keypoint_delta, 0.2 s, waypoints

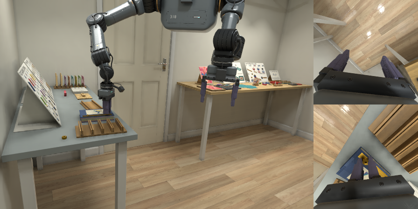R -248 346 1062, 0 100 0, -20 0 -98, 18. L 229 170 717, 0 100 0, 95 0 -31, 94. Base. Camera 397, 2 27 96, 100 -6 0

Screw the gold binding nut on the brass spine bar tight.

R501502500503500479496500520 L500500500 B500500500
